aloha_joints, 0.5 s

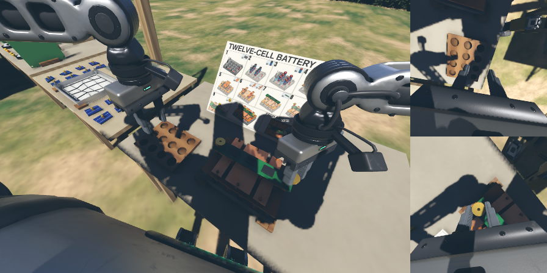R joints 104 36 -103 123 -72 92 -138, 300 -141 140, -21 -18 -96, -66 75 0, 29. L joints 126 61 -114 131 108 -86 137, 320 220 197, 0 0 -100, -95 32 0, 42. Torso joints 429. Base. Head 16 50. Camera 113 22 447, 61 18 -77, 28 -96 0
[2.206, 1.068, -1.988, 2.285, 1.892, -1.494, 2.391, 0.38, 1.811, 0.637, -1.800, 2.139, -1.265, 1.606, -2.408, 0.26, 0.429, 0.000, 0.000, 0.000, 0.288, 0.879]

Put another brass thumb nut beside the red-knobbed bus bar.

[2.199, 1.053, -1.985, 2.281, 1.893, -1.487, 2.383, 0.38, 1.796, 0.636, -1.809, 2.138, -1.284, 1.596, -2.408, 0.16, 0.429, 0.000, 0.000, 0.000, 0.287, 0.878]
